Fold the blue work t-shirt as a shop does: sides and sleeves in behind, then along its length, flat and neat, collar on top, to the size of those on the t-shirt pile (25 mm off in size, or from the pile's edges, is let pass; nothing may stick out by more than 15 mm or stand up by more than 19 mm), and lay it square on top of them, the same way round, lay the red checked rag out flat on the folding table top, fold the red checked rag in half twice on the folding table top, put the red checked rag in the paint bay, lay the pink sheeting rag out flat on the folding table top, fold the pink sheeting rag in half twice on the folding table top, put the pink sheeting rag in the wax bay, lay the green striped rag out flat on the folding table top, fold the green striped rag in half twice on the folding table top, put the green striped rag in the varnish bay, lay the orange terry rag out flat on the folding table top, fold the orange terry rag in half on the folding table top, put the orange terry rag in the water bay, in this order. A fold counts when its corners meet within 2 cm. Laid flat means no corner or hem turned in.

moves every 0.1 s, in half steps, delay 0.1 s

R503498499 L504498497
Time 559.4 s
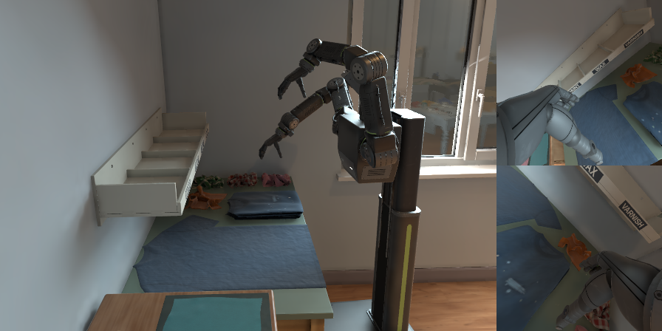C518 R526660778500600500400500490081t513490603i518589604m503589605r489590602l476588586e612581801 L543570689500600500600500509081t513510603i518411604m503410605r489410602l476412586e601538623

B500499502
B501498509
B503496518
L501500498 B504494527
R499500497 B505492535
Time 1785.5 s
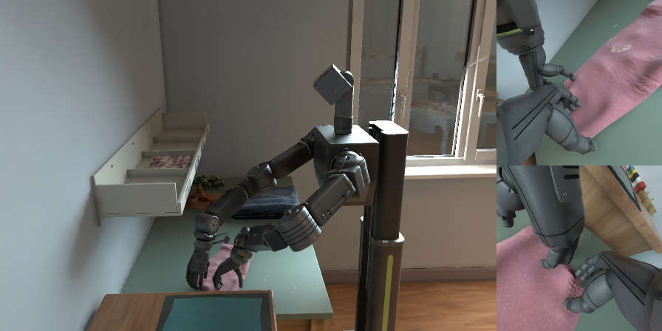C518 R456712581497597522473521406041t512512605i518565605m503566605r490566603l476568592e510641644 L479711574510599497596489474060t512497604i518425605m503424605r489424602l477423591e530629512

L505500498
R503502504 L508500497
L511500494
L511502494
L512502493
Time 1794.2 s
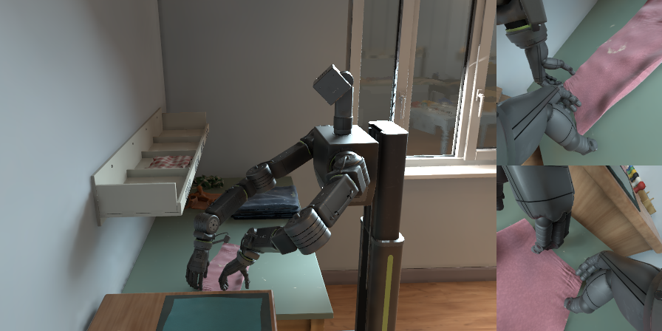C518 R456709581497597523473521406042t512512605i518568606m503566605r490566603l476568592e509640645 L485709571510599498596490473060t512497604i518424605m503425605r489424602l477423591e536628507

R502464505498500499500i500498500 L501472503m500499500
R502470514494502499500 L502478505499504502500
R506476529487502499500 L502482505501506503500
R510476544483502499500 L502480505502510505500
R512470563478502496500 L502474505503512508500
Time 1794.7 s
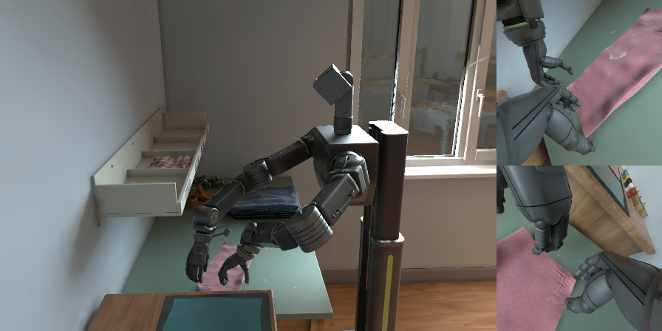C518 R456704584498598518472517405041t512512605i518567606m503566605r490566603l476568592e505639656 L485704571508600498595491471061t512497604i518424605m503424605r489424602l477423591e537626506

R514462579473504496500e484506638 L504468506504516511500
R516464594473504496500e492504644 L506466507503518512500
R518470603478504496500 L506468507504518511500
R520480609 L506474507503518508500
R520490613493500497500 L506480507503518508500
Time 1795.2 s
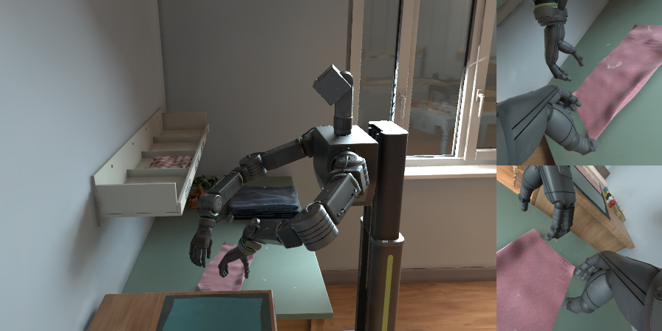C518 R458698599499600503470502404041t512512605i518567606m503566605r490566603l476568592e503640685 L485698572501600499592498461061t512497604i518424605m503424605r489424602l477423591e541623503

R520496613 L506484507504516506500
R517500614 L506484507504514506500
R517500614 L506486507504514506500
R516500613e536490588 L505488509502512505500
R516500613e538486584 L505490509503512504500
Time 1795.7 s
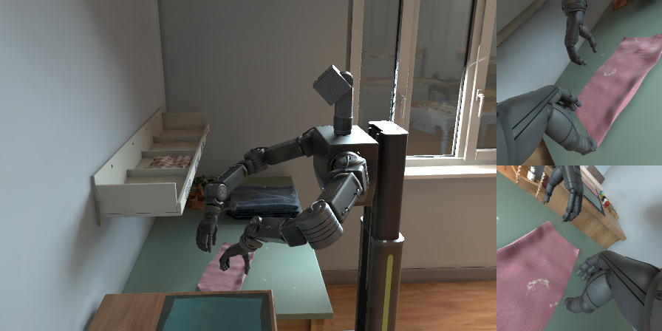C518 R462697622500600500471500404041t512512605i518567606m503566605r490566603l476568592e510640706 L485695574497600502587503451061t512497604i518424605m503424605r489424602l477423591e543622502

R516500611 L506492507501510503500
R515500606 L504494506501510503500
R513500594 L506494505
R509500579 L505496504502504501500
R507500561 L505498503502504501500
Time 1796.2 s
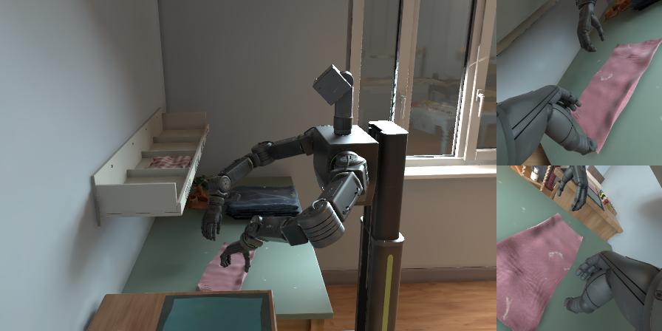C518 R464697643500600500471501404041t512512605i518567606m503566605r490566603l476568592e518637721 L486694575495600503583506445061t512497604i518424605m503424605r489424602l477423591e544621501

R504500539
R503500521
hold
hold
L502498501
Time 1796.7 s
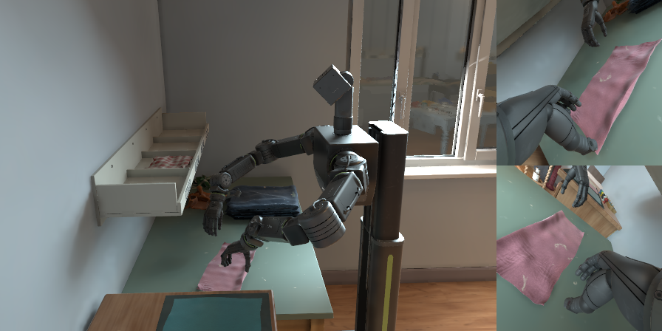C518 R465697650501600501471501404041t512512605i518567606m503566605r490566603l476568592e520637724 L486693575495600504582506444061t512497604i518424605m503424605r489424602l477423591e544621501

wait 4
R501498498
hold
hold
hold
R507500499 Lt501496500i500502500m500503500r500502500l500504501
R512500497 L501498498t501495500i500504500m500505500r500505500
R520500494 L499498497500502500500i500504500
